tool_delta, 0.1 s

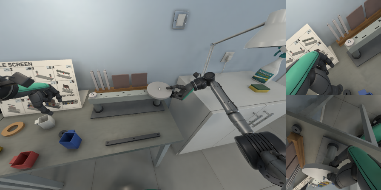R 163 363 453, -99 -3 10, -4 99 -12, 6, tips 14 31 124, 24 51 126, 9 53 126, -10 43 56, -22 42 51. L -347 298 258, 7 100 1, 11 0 -99, 33, tips 15 -14 125, 15 -81 125, 6 -43 75, -9 -40 66, -21 -39 59. Base. Head -8 30. Camera 492, 2 67 75, 100 -3 0

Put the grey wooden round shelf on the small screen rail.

R499499500500500500499t498499500i500500499m500502500r500500500l501499501 L500500500500500500499t501500500i500500500m499500500l500500500
